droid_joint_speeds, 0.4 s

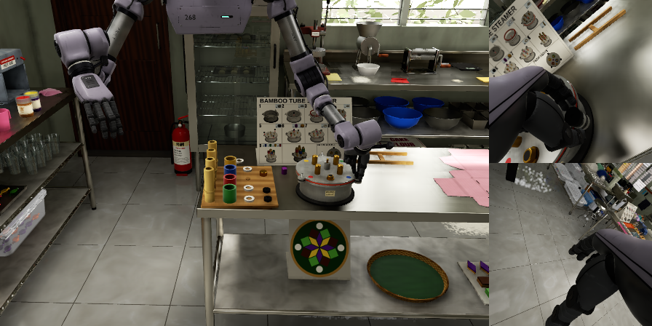R joints 11 30 122 48 -92 -12, 481 -310 413, 0 0 -100, 82 57 0, 96, tips 15 -12 123, 26 105 124, 5 106 125, -16 106 122, -40 102 103. L joints 6 22 66 11 -108 161, 280 506 119, 1 1 -100, 98 -17 1, 40, tips 15 -19 124, 23 -75 125, 5 -74 125, -11 -40 66, -27 -38 59. Torso joints 706. Base. Camera 1582 -103 806, -90 13 -43, 14 99 0

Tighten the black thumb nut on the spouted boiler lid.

[0.00, 0.00, 0.00, 0.00, 0.00, 0.00, 0.00, 0.000, 0.000, 0.000, 0.000, 0.000, 0.000, 0.000, 0.000, 0.000, 0.000, 0.000, 0.000, 0.000, 0.000, 0.000, 0.00, 0.00, 0.00, 0.00, 0.00, -0.04, 0.65, 0.000, -0.013, 0.000, -0.002, 0.011, 0.000, 0.000, 0.009, 0.000, 0.000, 0.000, 0.000, 0.000, 0.000, 0.000, 0.000, 0.000, 0.000, 0.000]
